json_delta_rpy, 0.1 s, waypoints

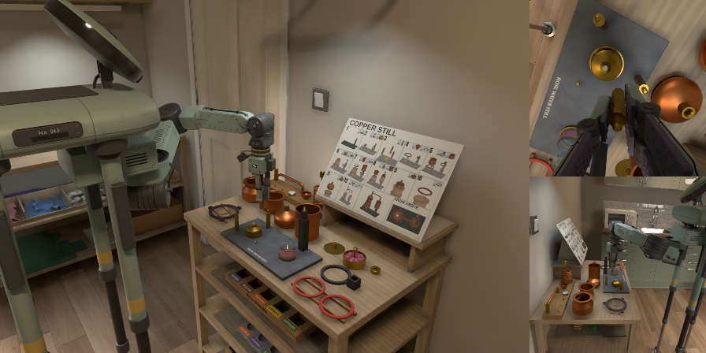R 589 -54 160, 0 1 -100, 89 45 1, 14. Base. Camera -121 -1011 715, 56 74 -38, 80 -61 0

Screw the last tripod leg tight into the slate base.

{"arm": {"position": {"x": -38.2, "y": -33.8, "z": -10.0}, "rotation": {"roll": -0.4, "pitch": 0.5, "yaw": 18.5}, "grip": 0.06}, "base": {"forward": 0.0, "left": 0.4, "turn_left": 0.0}}
